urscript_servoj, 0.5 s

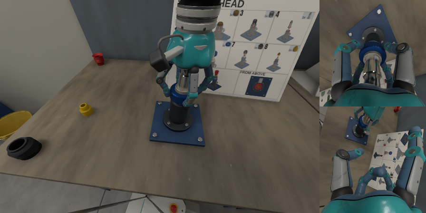R joints 64 83 -63 127 110 -42 64, 398 -181 284, 18 69 -71, 97 -25 0, 56, tips 0 -35 123, 87 0 115, 0 34 123, 17 0 79. L joints 85 26 -90 102 -95 73 -156, 366 26 124, -1 -1 -100, -36 93 0, 55, tips 0 35 123, 35 0 123, 0 -34 122, -34 0 122. Torso joints 490. Base. Head 16 48. Camera 152 22 302, 64 18 -74, 27 -96 0
servoj([1.1222, 1.4431, -1.0988, 2.2084, 1.9271, -0.7262, 1.1169]) # right
rq_move(142) # right
set_thumb([0.000, -0.035, 0.123]) # right
set_index([0.087, 0.000, 0.115]) # right
set_middle([0.000, 0.034, 0.123]) # right
set_ring([0.017, 0.000, 0.079]) # right
servoj([1.4912, 0.4593, -1.5660, 1.7800, -1.6663, 1.2724, -2.7175]) # left
rq_move(143) # left
set_thumb([0.000, 0.035, 0.123]) # left
set_index([0.035, 0.000, 0.123]) # left
set_middle([0.000, -0.034, 0.122]) # left
set_ring([-0.034, 0.000, 0.122]) # left
set_torso([0.490])
set_base([0.000, 0.000, 0.0000])
set_head([0.2779, 0.8372])

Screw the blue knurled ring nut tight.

set_thumb([0.000, -0.035, 0.122]) # right
set_ring([0.017, 0.000, 0.080]) # right
servoj([1.4735, 0.4583, -1.5483, 1.7816, -1.6802, 1.2924, -2.1846]) # left
rq_move(120) # left
set_thumb([0.000, 0.040, 0.123]) # left
set_index([0.040, 0.000, 0.123]) # left
set_middle([0.000, -0.041, 0.123]) # left
set_ring([-0.041, 0.000, 0.122]) # left
set_base([0.000, 0.000, -0.0001])
